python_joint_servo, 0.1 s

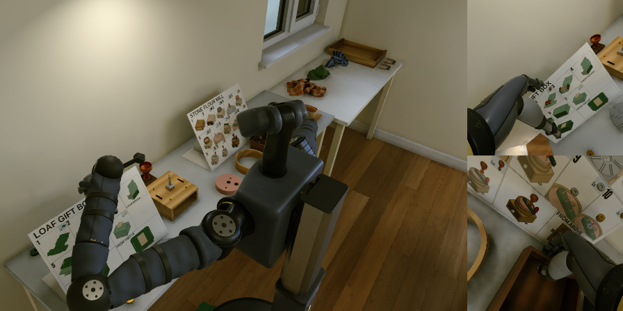R joints 45 70 -54 43 103 -53 -40, 486 -679 824, -17 0 -98, 98 3 -17, 18, tips 15 29 124, 21 61 126, 4 63 126, -12 63 122, -28 66 109. L joints 109 76 -85 126 -96 79 -138, 455 284 1136, 0 0 -100, -99 17 0, 96, tips 15 12 123, 21 -106 124, 4 -106 125, -13 -107 122, -28 -104 102. Torso joints 703. Base. Camera -290 747 1954, 43 -67 -61, -81 -58 7
right.servo_j([0.780, 1.213, -0.941, 0.756, 1.797, -0.919, -0.698])
right.gripper.move(0.018)
right.move_thumb(0.015, 0.029, 0.124)
right.move_index(0.021, 0.061, 0.126)
right.move_middle(0.004, 0.063, 0.126)
right.move_ring(-0.012, 0.063, 0.122)
right.move_little(-0.028, 0.066, 0.109)
left.servo_j([1.907, 1.332, -1.475, 2.202, -1.675, 1.375, -2.410])
left.gripper.move(0.096)
left.move_thumb(0.015, 0.012, 0.123)
left.move_index(0.021, -0.106, 0.124)
left.move_middle(0.004, -0.106, 0.125)
left.move_ring(-0.013, -0.107, 0.122)
left.move_little(-0.028, -0.104, 0.102)
torso.move(0.703)
base.move(0.000, 0.000, 0.000)

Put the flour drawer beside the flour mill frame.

right.gripper.move(0.009)
right.move_thumb(0.015, 0.033, 0.124)
right.move_index(0.021, 0.054, 0.125)
right.move_middle(0.004, 0.057, 0.125)
right.move_ring(-0.012, 0.058, 0.122)
right.move_little(-0.028, 0.061, 0.109)
